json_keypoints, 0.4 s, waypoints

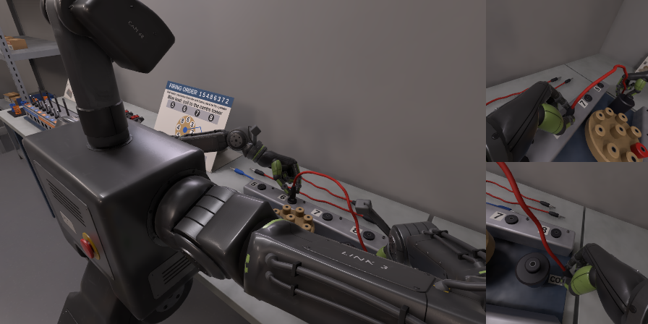R 354 -371 59, -9 31 -95, 97 -19 -16, 0, tips 13 37 123, 16 59 125, 7 44 69, -10 40 61, -21 40 56. L 450 -98 109, -38 -66 -65, -86 50 -1, 3, tips 15 -33 123, 16 -58 125, 7 -45 63, -10 -43 56, -22 -42 51. Base. Camera -155 -435 602, 65 57 -50, 65 -76 -2
{"right": {"points": [365.1, -408.8, 172.6, 344.2, -369.5, 60.7, 363.6, -373.3, 57.5], "thumb": [12.9, 37.4, 122.9], "index": [16.3, 59.0, 124.7], "middle": [6.5, 43.7, 69.4], "ring": [-9.6, 40.0, 61.4], "little": [-21.0, 39.8, 55.7]}, "left": {"points": [495.1, -19.4, 187.5, 440.0, -92.6, 109.1, 459.9, -104.2, 109.3], "thumb": [15.0, -33.5, 123.5], "index": [15.9, -58.1, 124.8], "middle": [6.8, -44.9, 62.9], "ring": [-10.5, -43.2, 55.7], "little": [-21.9, -41.6, 50.6]}, "base": [0.0, 0.0, 0.000]}

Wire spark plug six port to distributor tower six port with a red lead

{"right": {"points": [366.4, -404.1, 191.3, 345.4, -364.9, 79.4, 364.8, -368.7, 76.2], "thumb": [18.9, 54.2, 116.9], "index": [19.3, 39.9, 117.7], "middle": [6.6, 43.8, 64.7], "ring": [-9.6, 40.5, 57.2], "little": [-20.8, 40.3, 52.4]}, "left": {"points": [495.2, -19.5, 187.7, 441.5, -93.4, 109.3, 458.8, -103.5, 109.6], "thumb": [21.1, -73.9, 101.5], "index": [25.0, -18.9, 99.9], "middle": [6.7, -45.0, 62.9], "ring": [-10.7, -43.5, 55.5], "little": [-21.2, -40.8, 51.1]}}
